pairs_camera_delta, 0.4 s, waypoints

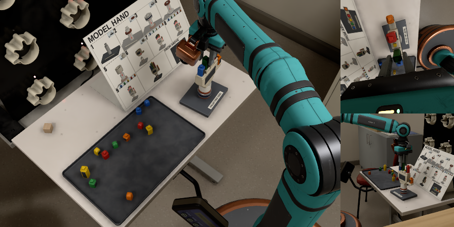R 114 -175 1202, 1 58 82, 83 45 -33, 29. Camera 1089, -1 -58 -81

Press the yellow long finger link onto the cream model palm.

position x=-33 y=+0 z=-47 rotation rx=+0.0 ry=+4.5 rz=+6.2
